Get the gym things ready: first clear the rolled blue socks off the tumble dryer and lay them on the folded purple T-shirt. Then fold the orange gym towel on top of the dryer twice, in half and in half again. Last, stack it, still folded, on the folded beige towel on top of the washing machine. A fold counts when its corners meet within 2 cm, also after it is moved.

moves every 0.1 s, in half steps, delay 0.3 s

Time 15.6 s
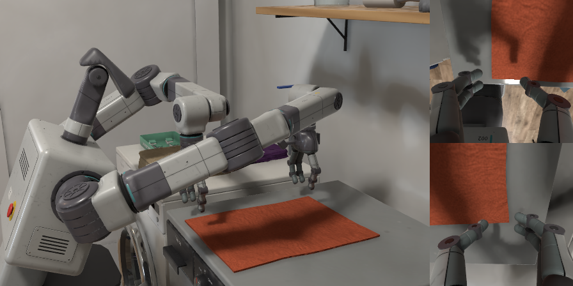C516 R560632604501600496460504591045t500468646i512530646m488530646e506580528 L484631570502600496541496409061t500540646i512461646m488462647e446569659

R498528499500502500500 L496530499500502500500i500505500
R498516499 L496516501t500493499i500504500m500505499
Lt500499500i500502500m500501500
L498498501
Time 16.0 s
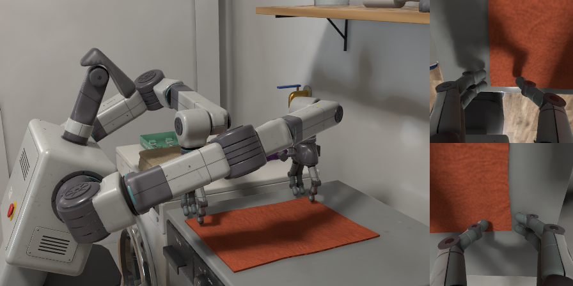C516 R560641604501600496460504592045t500468646i512530646m488530646e508584526 L483641570501600497540496408047t500532646i512468646m488468647e449573659

Lt500502500
hold
R498502499 L498500501t500502500
L498502501
R498504499 L498504501
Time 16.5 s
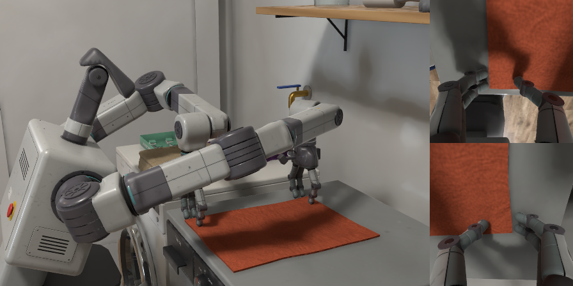C516 R560641604501600496460504592044t500469645i512530646m488530646e508584526 L483641570501600496540496408044t500531645i512469646m488470647e449573659

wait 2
Rt500505500i500496500m500496500 L499504498t500496500i500504500m500505500
R499504496
Rm500496500 L501504496t500496500
R499504496t500505500i500496500m500496500 L501504496t500496500i500504500m500505500
R499504496t500505500i500496500m500496500 L501504496t500496500i500504500m500505500
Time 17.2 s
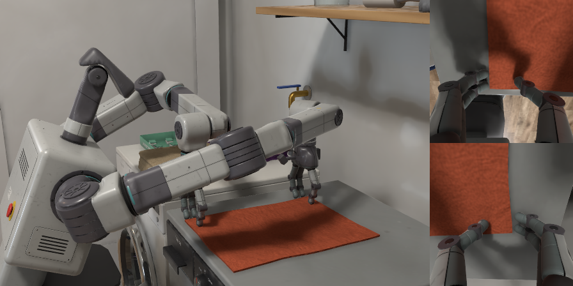C516 R560641604502600496461504592042t500470645i512529646m488529646e508585526 L483641570501600497540496408042t500530645i512471646m488471646e449573659

R498504494i500496500m500496500 L501504496t500496500i500504500
R498504494t500505500i500496500m500496500 L499504496t500496500i500504500m500504500
R499504496t500504500i500496500m500496500 L499504496i500504500m500504500
R499506496t500504500i500496500m500496500 L499504496t500497500i500504500m500504500
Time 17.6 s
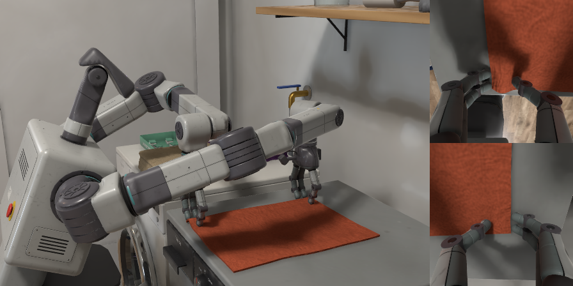C516 R561641602502600496461504592032t500475645i512524646m488524646e509585525 L484641569501600496540496408032t500525645i512475646m488477646e450574658

R499506496t500504500i500496500m500496500 L499504496t500497501i500504501m500504501
R499504496i500496500m500496500 L501504496t500497501i500504501m500504501
R499504496t500499500i500496500m500496500 L501504496t500497501i500504500m500505500
R499506496i500495500m500495500 L499506496t500496501i500506500m500506500
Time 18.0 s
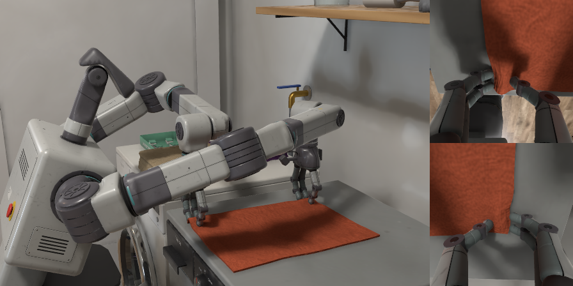C516 R561641601502600496461504592025t500478645i512521646m488521646e509585524 L484641568501600496540496408025t500522645i512479646m488481646e450574657

R499506496t500498501i500495500m500495500 L499506496t500496501i500506500m500506500
R500506494i500495500m500495500 L499504496t500496501i500505500m500506500
R500504492t500498501i500495500m500495500 L499504498t500501500i500506500m500506500
R502506491i500494500m500495500 L499506498i500506500m500506500
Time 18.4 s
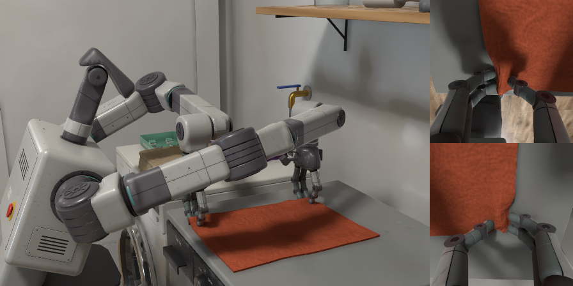C516 R561641601501600496460504592021t500479644i512519647m488517647e509585524 L485641567501600496540496408015t500517645i512484647m488486647e450574657

Ri500494500m500494500 L499506496i500506500m500506500
R502506493i500494500m500494500 L501504496i500506500m500506500
R502506491i500493499m500493499 L501504496i500506499m500507499
R502506491i500493499m500493499 L500506494i500506499m500506499
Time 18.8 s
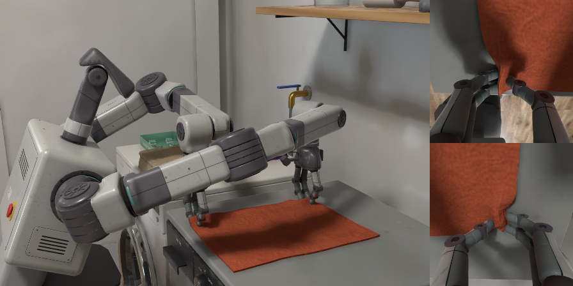C516 R562641600501600496460504592018t500480644i512515647m488513647e509585523 L485641566501600496540496408008t500516645i512490647m488492647e451574656

R502506491i500493499m500493499 L500506494i500506500m500505499
Ri500494499m500493499 Lt500501501i500501500m500502499
Ri500494500m500493499 L499504496t500490497i500508496m500511495
R499506496i500494500m500493499 Lt500479491i500516491m500519490
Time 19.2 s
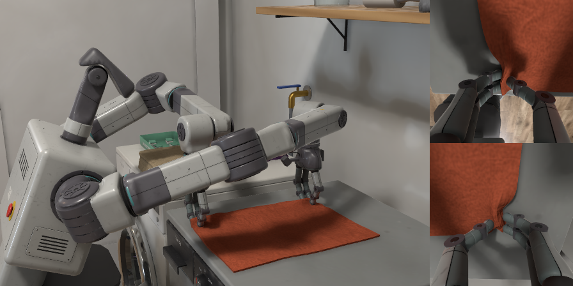C516 R562641599501600496460504592013t500479644i512510647m488509647e509585522 L485641566501600496540496408004t500517644i512495647m488496647e451574655

Ri500494500m500493499 Lt500472485i500522487m500525486
Rt500505499i500495497m500493497 L498504501
R499506496t500517494i500487493m500484492
Rt500527488i500480488m500477487
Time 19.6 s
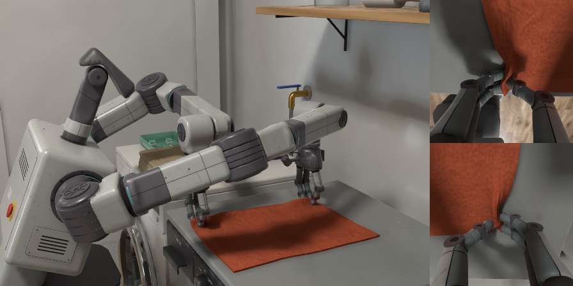C516 R562641599501600497460504592009t500478645i512504648m488505648e509584522 L486641565501600496540496408000t500515644i512499646m488498647e451574654

Rt500526487i500480488m500478487
Rt500525488i500480488
hold
R496500501 L499502502
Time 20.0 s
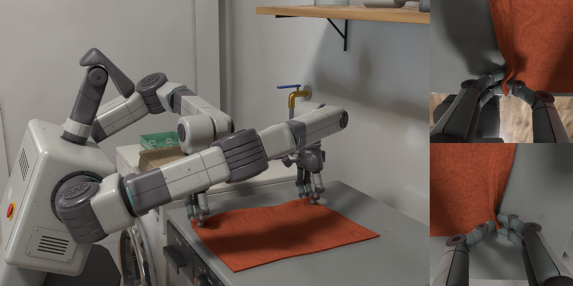C516 R562641598501600496461504592000t500484643i512500645m488499645e509585521 L486641565501600496540496408000t500515644i512499646m488498646e451574654

R494488508501500498500i500480488 L496488509
R492470517503500495500 L492470517502500499500
R490456524505500495500 L487456522502500499500
R488452526505500495500 L484450525502500501500
R488458532504500493500 L484454531504500501500
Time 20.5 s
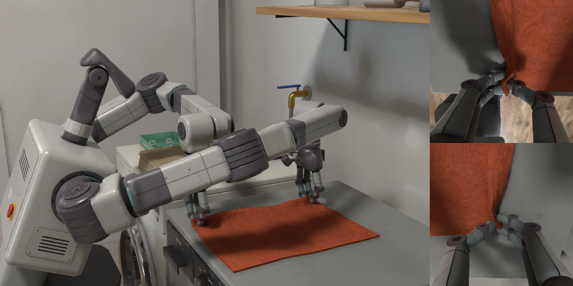C516 R562640599502600497461504592000t500484643i512500645m488499645e509584522 L486640566501600496540496408000t500515644i512499646m488499646e451574655

R488462539506500492500 L484460540
R487468543506500492500 L480468547502502501500
R487474545505500495500 L477474552
R485478545505500495500 L480478547502500501500
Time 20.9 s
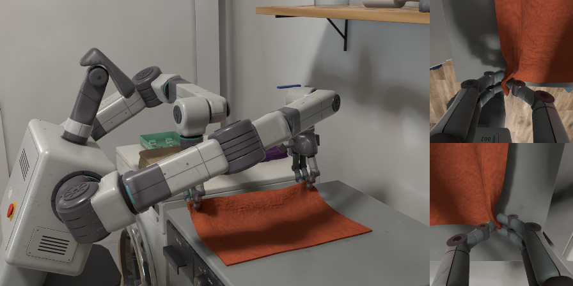C516 R560630607508600501461502592000t500485643i512500645m488499645e507579525 L482629573501600499540498408000t500515644i512499646m488499646e446569661

R488482539505500495500 L483484538
R491488521503500495500 L489490520
hold
R499498498 L498498499
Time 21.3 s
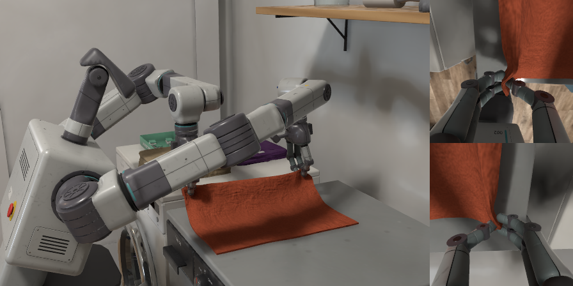C516 R558626616512599504461501592000t500485643i512500645m488499645e505578530 L479625583500600500539500408000t500515644i512499646m488499646e442569668

hold
hold
hold
hold
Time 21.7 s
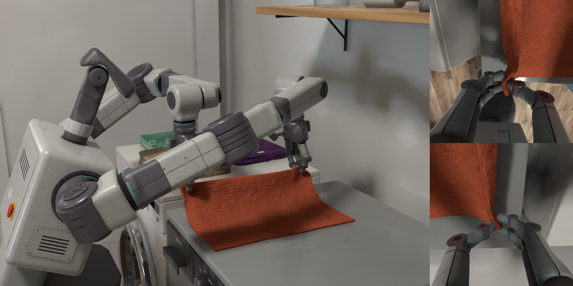C516 R558625617513599505461501592000t500485643i512500645m488499645e504578532 L478625584500600500539500408000t500515644i512499646m488499646e440568670

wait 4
R508496475499500502500 L508496475e512496476
R517496450499500504500 L517496448
R527496431500500506500 L524496429
R527494426498500507500 L525496425
R526500429497500505500 L522502428
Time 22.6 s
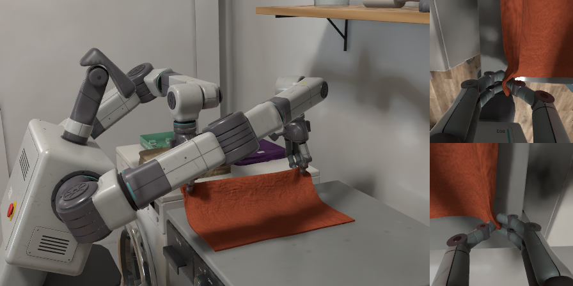C516 R558625616512599504461501592000t500485643i512500645m488499645e505578531 L479624583500600500539500408000t500515644i512499646m488499646e441568668

R523508433497500505500 L521508432
R521514440497500505500 L520514438
R521518447497498505500 L518520443
R521522449497498505500 L516524446e521516447
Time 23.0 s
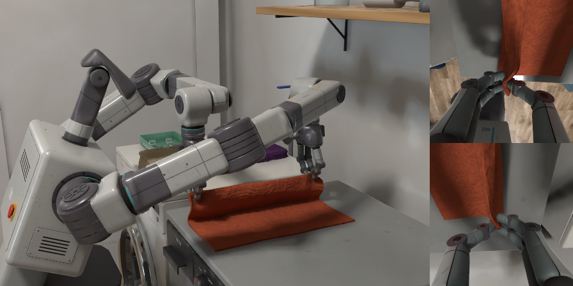C516 R565625601508600503461500592000t500485643i512500645m488499645e507579521 L484625567500600501539501408000t500515644i512499646m488499646e448567653

R518526452497500505500 L515526448e517516450
R514528459497500505500 L513528457e516520460
R510532468 L509532466e514522469
R507528479499500502500 L506530478
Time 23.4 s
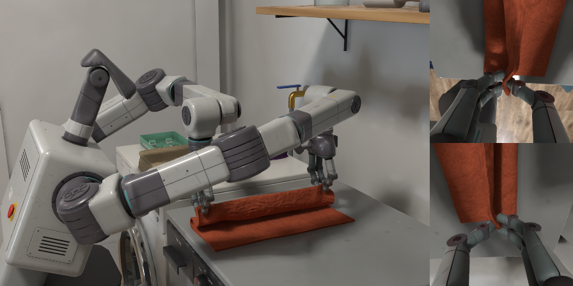C516 R570629588504600502461500592000t500485643i512500645m488499645e509581513 L489629554500600501539501408000t500515644i512499646m488499646e453570641

R504530484499500502500 L502530483
R502516493 L499518490498500501500
hold
R497498503500500500500
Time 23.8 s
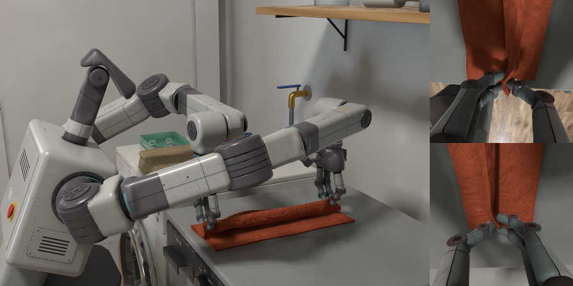C516 R573636580501600500461500592000t500485643i512500645m488499645e510584509 L492636546500600501539501408000t500515644i512499646m488499646e455573633

hold
hold
hold
Lt500474486i500519488m500522487
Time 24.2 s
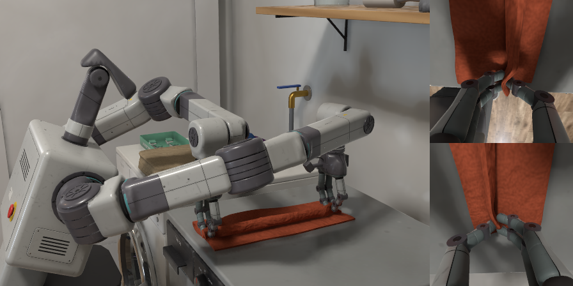C516 R573638579500600500461500592000t500485643i512500645m488499645e510585508 L493638545500600500539500408000t500515644i512499646m488499646e456574631

Rt500514494i500493495m500494495 Lt500484492i500508494m500510493
Rt500494500i500517501m500518501 Lt500503499i500486500m500487499
Rt500480503i500533502m500529502 Lt500518501i500475501m500473500
Rt500476503i500533502m500536502 Lt500522502i500474501m500473500
Rt500482502i500525500m500533500 Lt500519502i500477501m500476501
Rt500493500i500511499m500526498 Lt500508501i500487500m500488500
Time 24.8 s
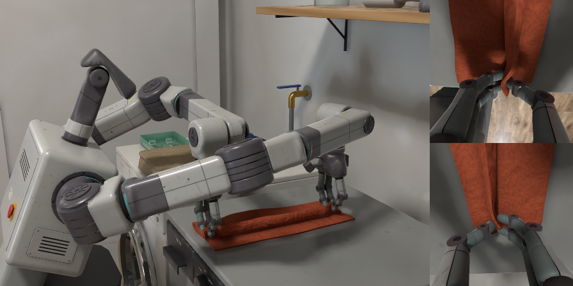C516 R573638579500600500461500592000t500485643i512503645m488501645e511586508 L493639545500600500539500408001t500514643i512496645m488496646e456574631

Rm500518498 Lt500501500i500494500
Lt500499500m500499500
Rm500496501
Rm500490502
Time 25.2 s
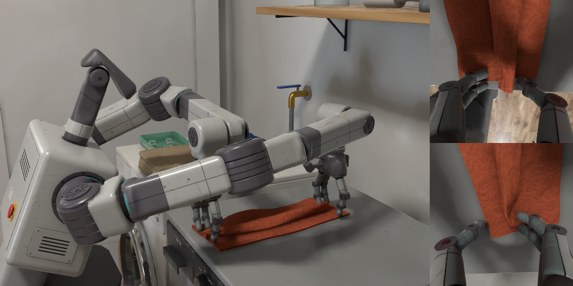C516 R573639579500600500461500592057t500463646i512535647m488539646e511586508 L492639545499600500539500408050t500535645i512468646m488468646e456574632

hold
Rm500493501
hold
R498496499498500501500 L500496500499500498500
